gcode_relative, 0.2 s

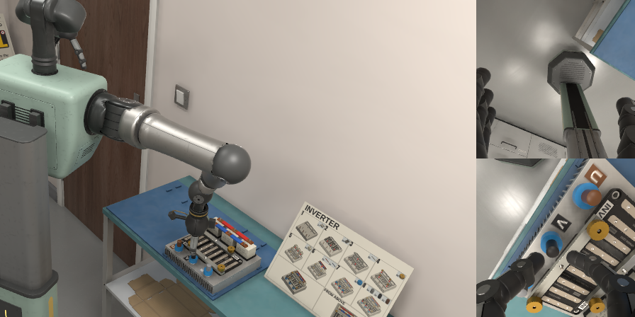R 214 -435 117, 9 2 -100, 97 24 10, 23, tips 0 -21 145, 23 103 129, 0 19 147, -23 103 129. L 437 209 547, 0 0 -100, 0 -100 0, 126, tips 0 76 145, 23 -74 147, 0 -74 147, -23 -74 147. Base. Camera -1084 -878 1239, 84 22 -49, 33 -93 14

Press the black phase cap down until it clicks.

T1 G91 G1 X0.0 Y0.0 Z0.0 A0.0 B0.0 C0.0 S23.0
